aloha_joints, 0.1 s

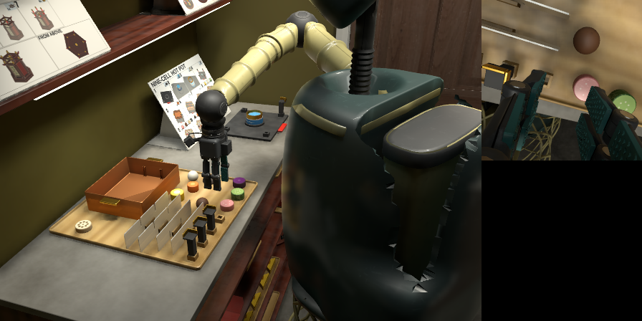R joints 107 22 78 130 -82 -76 79, 459 75 134, 0 -1 -100, 45 -89 1, 43. Torso joints 655. Base. Camera -477 794 828, 66 -58 -47, -67 -74 -3
[1.864, 0.383, 1.360, 2.269, -1.422, -1.331, 1.374, 0.39, 0.655, 0.000, 0.000, 0.000]

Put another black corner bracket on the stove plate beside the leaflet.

[1.859, 0.286, 1.376, 2.258, -1.422, -1.315, 1.460, 0.39, 0.655, 0.000, 0.000, 0.000]
